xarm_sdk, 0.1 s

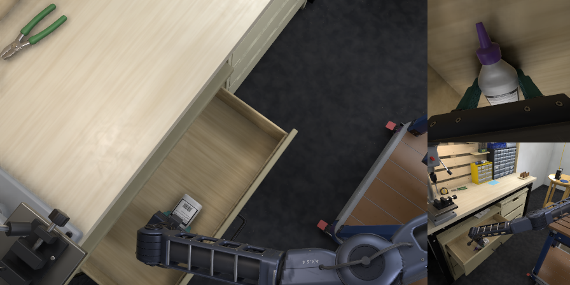R 760 565 482, 0 -30 -95, 100 0 0, 64. Camera 664 508 1783, 12 -15 -98, -80 -60 0
arm.set_servo_cartesian([759.7, 564.8, 481.9, 179.7, 17.5, 89.8])
arm.set_gripper_position(497)

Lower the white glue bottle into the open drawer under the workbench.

arm.set_servo_cartesian([759.7, 564.5, 481.0, 180.1, 17.1, 89.9])
arm.set_gripper_position(683)
